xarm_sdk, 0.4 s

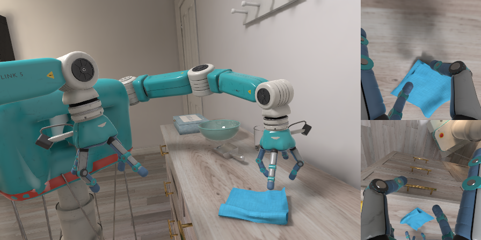R 384 -109 1018, 8 12 -99, -21 97 11, 64, tips 0 -39 123, 95 0 110, 0 39 123, -90 0 114. L 631 236 925, 5 2 -100, 100 5 5, 45, tips 0 29 123, 96 0 108, 0 -29 123, -96 0 108. Camera 788 -381 1215, -59 78 -20, 80 59 -9
right.set_servo_cartesian([384.2, -108.5, 1017.9, 173.9, 6.2, -168.7])
right.set_gripper_position(434)
right.move_thumb(0.0, -38.9, 123.4)
right.move_index(94.9, 0.0, 109.8)
right.move_middle(0.0, 38.9, 123.4)
right.move_ring(-90.2, 0.0, 113.7)
left.set_servo_cartesian([631.3, 236.4, 925.4, 177.1, -0.9, 93.2])
left.set_gripper_position(300)
left.move_thumb(0.0, 29.2, 123.1)
left.move_index(96.3, 0.0, 108.1)
left.move_middle(0.0, -28.7, 123.0)
left.move_ring(-96.2, 0.0, 108.4)

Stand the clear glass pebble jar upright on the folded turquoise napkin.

right.set_servo_cartesian([384.0, -108.1, 1018.0, 173.9, 6.2, -168.7])
right.set_gripper_position(439)
right.move_thumb(0.0, -39.0, 123.3)
right.move_index(96.6, 0.0, 108.2)
right.move_middle(0.0, 39.7, 123.3)
right.move_ring(-94.2, 0.0, 110.1)
left.set_servo_cartesian([605.3, 285.1, 966.3, 178.0, -2.1, 76.2])
left.set_gripper_position(797)
left.move_thumb(0.0, 67.8, 123.4)
left.move_index(95.7, 0.0, 108.8)
left.move_middle(0.0, -68.4, 122.9)
left.move_ring(-95.7, 0.0, 108.9)
